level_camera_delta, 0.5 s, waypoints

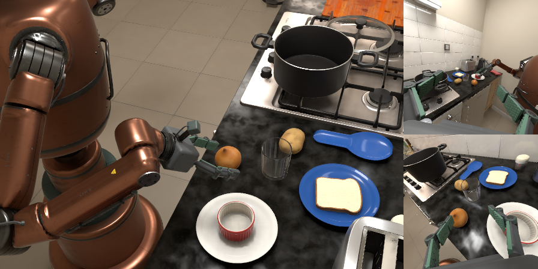R 1 814 706, 68 66 34, 45 0 -89, 98. L -111 580 1337, 35 8 -93, -93 15 -34, 138. Camera 930, -4 71 70, 100 6 0

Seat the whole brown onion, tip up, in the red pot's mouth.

R495509551501466500500 L500500500
